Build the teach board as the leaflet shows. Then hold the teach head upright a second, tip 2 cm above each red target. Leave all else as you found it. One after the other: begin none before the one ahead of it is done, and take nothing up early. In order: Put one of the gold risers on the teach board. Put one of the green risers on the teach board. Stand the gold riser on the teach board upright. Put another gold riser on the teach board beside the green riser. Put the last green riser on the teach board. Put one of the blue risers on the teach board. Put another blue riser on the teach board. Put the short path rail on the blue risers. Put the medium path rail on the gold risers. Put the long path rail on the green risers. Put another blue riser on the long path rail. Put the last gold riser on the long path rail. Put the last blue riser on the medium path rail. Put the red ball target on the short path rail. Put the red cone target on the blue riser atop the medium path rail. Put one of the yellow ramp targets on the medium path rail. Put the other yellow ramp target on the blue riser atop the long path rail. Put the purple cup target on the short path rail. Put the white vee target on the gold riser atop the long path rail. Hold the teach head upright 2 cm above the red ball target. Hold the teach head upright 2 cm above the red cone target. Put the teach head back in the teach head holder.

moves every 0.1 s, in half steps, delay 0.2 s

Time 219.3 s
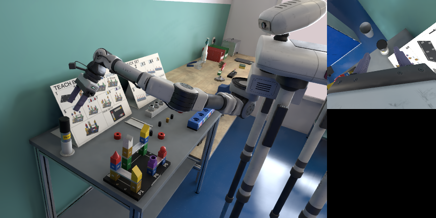C527 R419615455453582466442500581068e525581434

hold
hold
hold
hold
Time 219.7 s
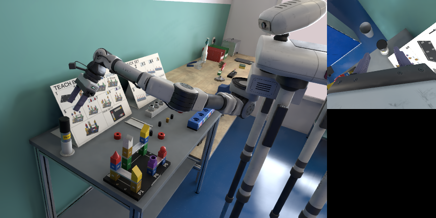C527 R419615455453582466442500581068e525581434

done
